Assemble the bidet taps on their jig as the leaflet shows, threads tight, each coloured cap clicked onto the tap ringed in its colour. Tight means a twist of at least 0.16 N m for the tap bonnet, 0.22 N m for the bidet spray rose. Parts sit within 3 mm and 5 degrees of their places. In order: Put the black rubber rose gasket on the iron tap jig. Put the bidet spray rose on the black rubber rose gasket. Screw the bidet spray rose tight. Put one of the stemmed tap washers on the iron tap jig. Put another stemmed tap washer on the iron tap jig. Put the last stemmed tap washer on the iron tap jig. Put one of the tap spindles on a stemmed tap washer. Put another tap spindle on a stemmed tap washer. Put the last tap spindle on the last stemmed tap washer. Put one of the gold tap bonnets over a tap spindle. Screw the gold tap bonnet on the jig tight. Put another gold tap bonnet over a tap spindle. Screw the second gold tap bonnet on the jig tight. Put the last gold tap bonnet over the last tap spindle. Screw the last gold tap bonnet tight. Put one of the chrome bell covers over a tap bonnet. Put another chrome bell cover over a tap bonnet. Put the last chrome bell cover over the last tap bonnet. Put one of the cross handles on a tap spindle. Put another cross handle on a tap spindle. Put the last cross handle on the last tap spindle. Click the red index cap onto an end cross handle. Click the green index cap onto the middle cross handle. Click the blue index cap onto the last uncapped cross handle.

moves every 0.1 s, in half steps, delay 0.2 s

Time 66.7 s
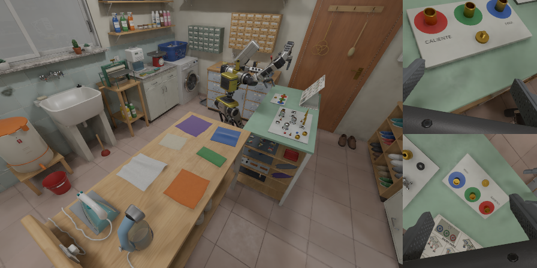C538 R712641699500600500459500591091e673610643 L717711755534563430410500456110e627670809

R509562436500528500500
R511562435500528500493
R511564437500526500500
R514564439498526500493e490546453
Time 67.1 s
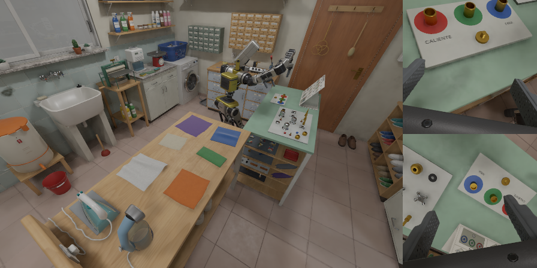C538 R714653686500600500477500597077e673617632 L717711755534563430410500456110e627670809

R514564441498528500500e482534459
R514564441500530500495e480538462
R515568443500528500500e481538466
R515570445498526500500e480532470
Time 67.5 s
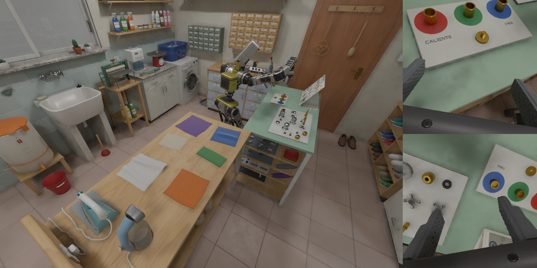C538 R717669671500600500500500600065e670630619 L717711755534563430410500456110e627670809

R514570449498526500500e484532475
R515574453500526500497e484528479
R517576459500524500500
R518574465498524500500
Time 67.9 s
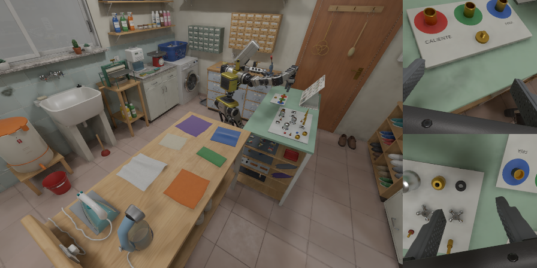C538 R720683662500600500518500598062e667636615 L717711755534563430410500456110e627670809

R516566473498520500500
R513556478500516500500
R508538484500512498500
R504520491500506498503
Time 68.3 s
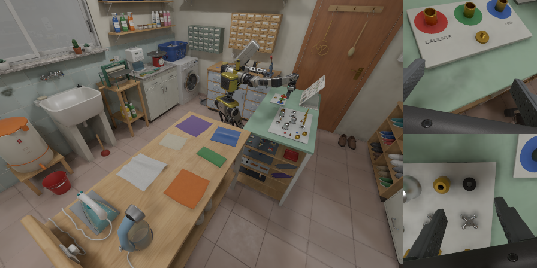C538 R724699654500600500535500594062e665640612 L717711755534563430410500456110e627670809

R501508496500502500500
R501502498500500500496
R500500500
hold
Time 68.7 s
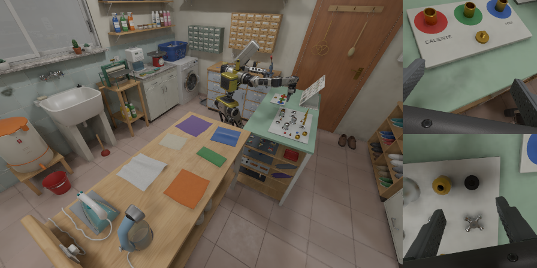C538 R724702652500600500538500593061e665639612 L717711755534563430410500456110e627670809

hold
hold
R500510500
R502520501500500500496
R501536504
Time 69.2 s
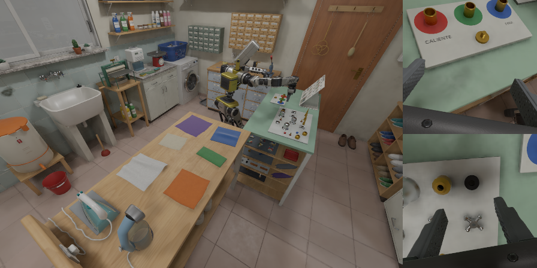C538 R724703653500600500538500593061e665640612 L717711755534563430410500456110e627670809

R501550504500500500496
R500564502
R500570502
R500564502
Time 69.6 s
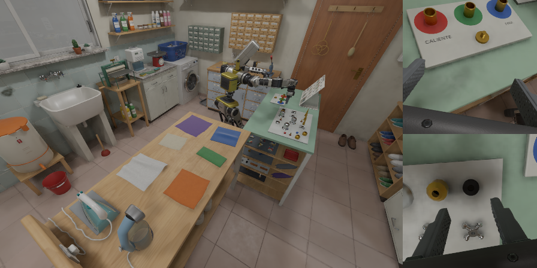C538 R725711653500600500538500593053e666642612 L717711755534563430410500456110e627670809

R500550502500500500497
R500534502
R500522500
hold
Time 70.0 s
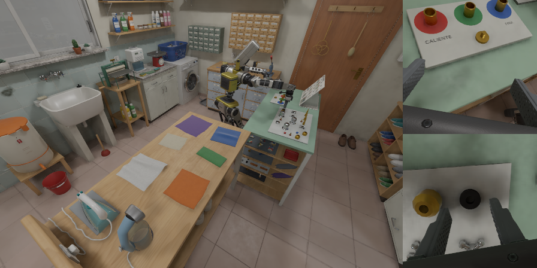C538 R725725654500600500538500593050e670647613 L717711755534563430410500456110e627670809

hold
R500500500
hold
R500502500500500500503
R500506500
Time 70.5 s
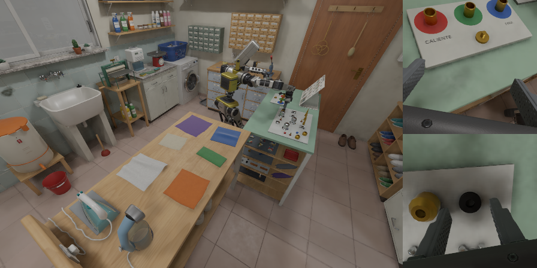C538 R725726654500600500538500593050e670647613 L717711755534563430410500456110e627670809

R502514500500500500495
R503522497
R501528498
R502522500500500500496
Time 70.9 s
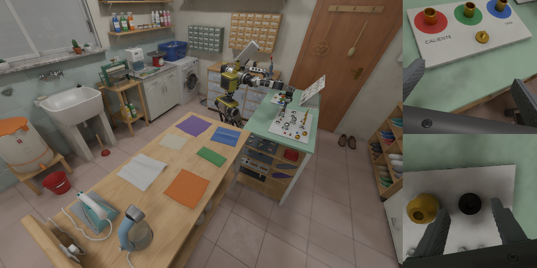C538 R725728653500600500538500593048e671648613 L717711755534563430410500456110e627670809

R502514500
hold
hold
R500500500500500500495
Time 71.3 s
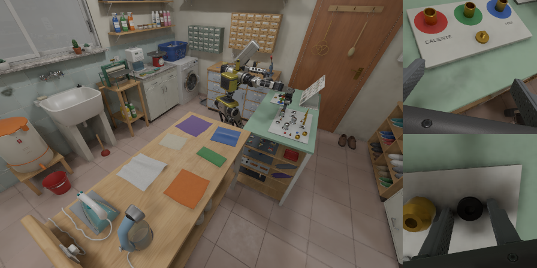C538 R725733653500600500538500593044e672650613 L717711755534563430410500456110e627670809

hold
R500500500500500500495
hold
R500500502500500500495
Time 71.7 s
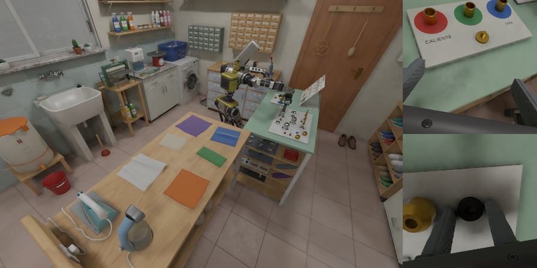C538 R725733653500600500538500593034e672650613 L717711755534563430410500456110e627670809

hold
R500500500500500500495
hold
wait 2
R500488500
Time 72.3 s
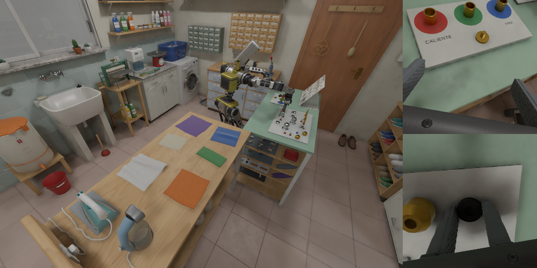C538 R725733653500600500538500593031e672650613 L717711755534563430410500456110e627670809

R500474500
R500454502
R501438506
R502438526500492500500
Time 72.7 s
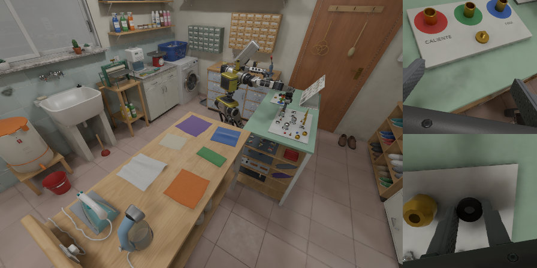C538 R725729653500600500538500593031e671649613 L717711755534563430410500456110e627670809

R502448549500484500500
R499470570500476500500
R500488584500470500500
R500498591498466500500
